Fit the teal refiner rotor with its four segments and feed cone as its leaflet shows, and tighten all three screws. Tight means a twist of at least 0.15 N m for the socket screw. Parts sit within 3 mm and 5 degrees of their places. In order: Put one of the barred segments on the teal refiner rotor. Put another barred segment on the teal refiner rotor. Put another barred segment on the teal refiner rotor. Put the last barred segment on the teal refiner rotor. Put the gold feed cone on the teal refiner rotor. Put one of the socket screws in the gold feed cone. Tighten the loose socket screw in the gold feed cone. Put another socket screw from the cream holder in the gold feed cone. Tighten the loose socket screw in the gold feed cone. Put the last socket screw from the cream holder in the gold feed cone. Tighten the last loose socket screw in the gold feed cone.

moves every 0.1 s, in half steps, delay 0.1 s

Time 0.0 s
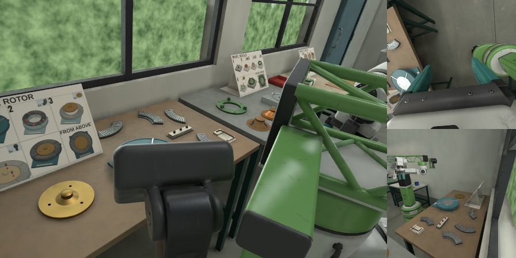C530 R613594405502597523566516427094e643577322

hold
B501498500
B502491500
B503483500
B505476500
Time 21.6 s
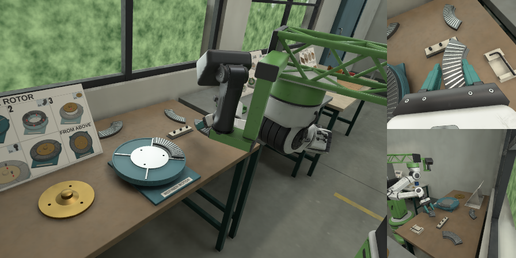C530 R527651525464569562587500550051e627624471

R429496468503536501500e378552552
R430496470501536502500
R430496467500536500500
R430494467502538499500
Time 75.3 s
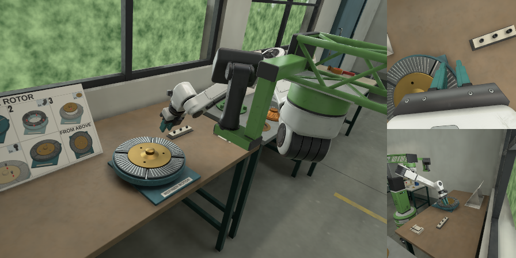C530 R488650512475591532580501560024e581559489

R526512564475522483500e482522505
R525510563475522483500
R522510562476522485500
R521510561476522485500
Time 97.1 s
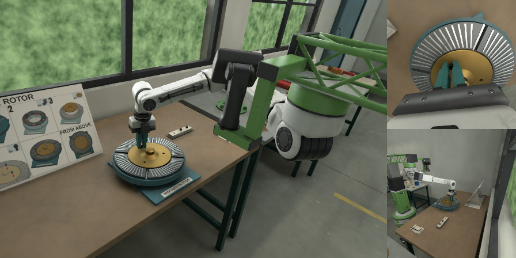C530 R466658480500600499596500528012e548573485

R500500500500610500500
R500500500500610500500e495484496
R500500500500610500500
R499500498500610500500
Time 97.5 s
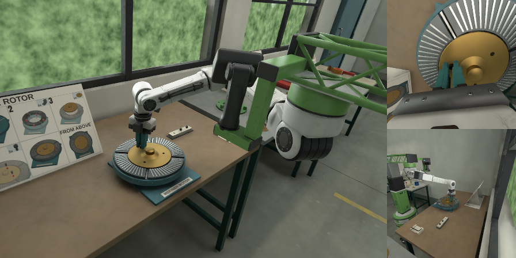C530 R466658480500600500586500448012e548571484

R499500498500612500500e495488496
R500500500500612500500
R500500500500610500500e495488496
R500500500500610500500
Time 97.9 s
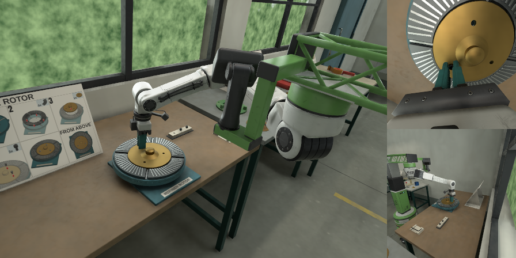C530 R466658480500600500519500402012e547569483

R500500500500610500500e494484494
R500500500500610500500
R500500500500610500500e494486494
R500500500500610500500
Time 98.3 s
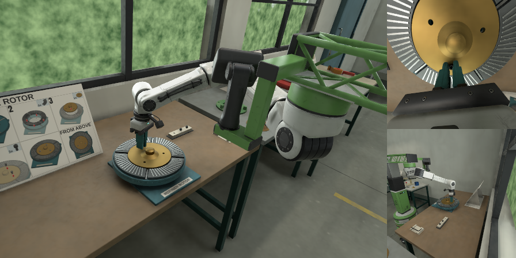C530 R466658480500600500440500420012e546566482

R500500500500610500500e493484493
R500500500500612500500
R500500500500612500500e493482493
R500500500500610500500
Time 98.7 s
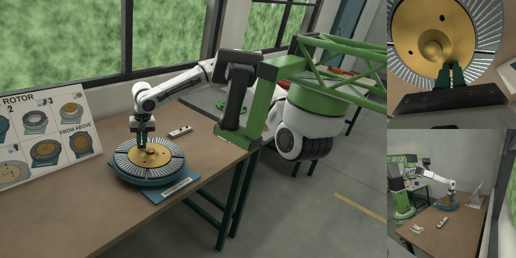C530 R466658480500600500400500490012e544562481

R500500500500610500500e492482491
R500500500500610500514
R500500500500610500507e489478488
R500500500500602500500
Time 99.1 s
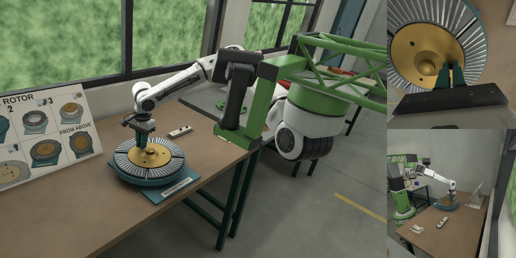C530 R466658480500600500426501567012e542558479

R500500500502564499500
R500498500502524499500
hold
hold
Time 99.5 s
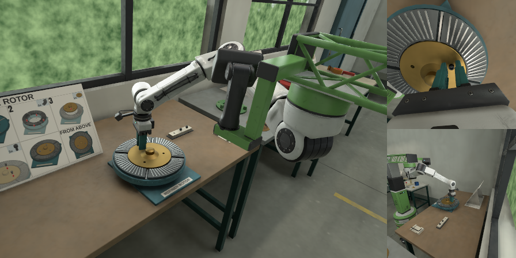C530 R466658480501600500457500590019e541557478

hold
hold
R502500499500454500500e505504504
R502500499498408501500
R500500500498390501500e512518511
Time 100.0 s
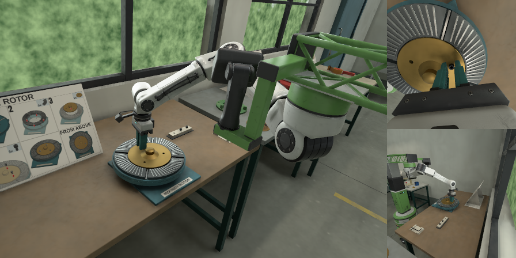C530 R466658480500600500430500571019e542559479

R500500500500390500500
R499498498500390500500e508518509
R500500500500390500500
R499500498500388500500e507516507
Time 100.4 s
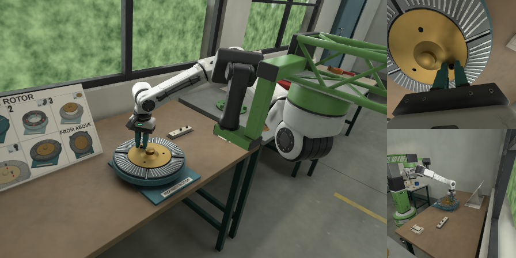C530 R466658480500600500400500496019e544563481

R500500500500388500500
R500498500500390500500e506514506
R501500502500390500500
R501498497500390500500e506514506
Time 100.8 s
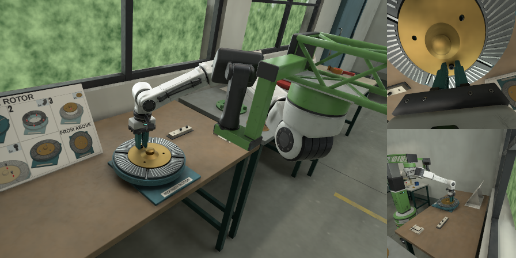C530 R466658480500600500436500423019e546566483

R502500499500390500500e505508504
R500500500500390500500
R500500500500390500500e505512504
R500500500500390500500
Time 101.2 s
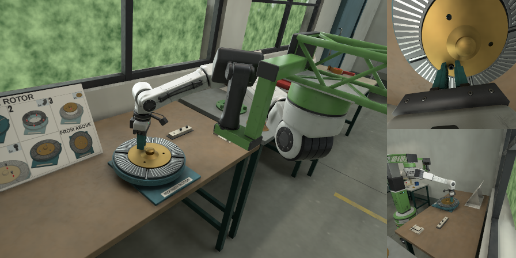C530 R466658480500600500513500401019e547569484

R500498500500390500500e504508502
R500500500500390500500
R500498500500388500500e504508502
R502500499500390500500
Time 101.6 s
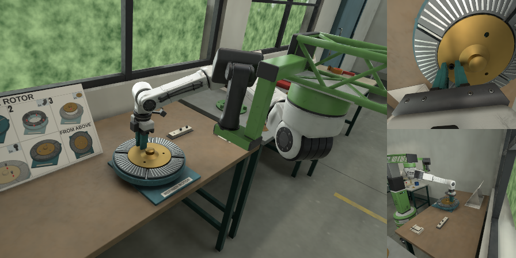C530 R466658480500600500582500443019e548571484

R500500500500390500500e501510502
R500500500500390500500
R499498498500390500500e503504501
R502500499500390500500
